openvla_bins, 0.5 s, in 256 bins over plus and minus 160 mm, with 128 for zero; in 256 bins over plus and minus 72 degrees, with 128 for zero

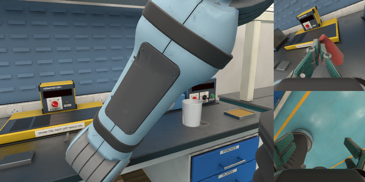R 839 34 428, 4 98 21, 93 4 -37, 120. L -78 50 656, -62 12 77, 78 22 59, 2. Camera 339, -4 -98 -21

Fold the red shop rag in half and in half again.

128 128 128 128 128 128 255 128 118 140 100 142 144 0
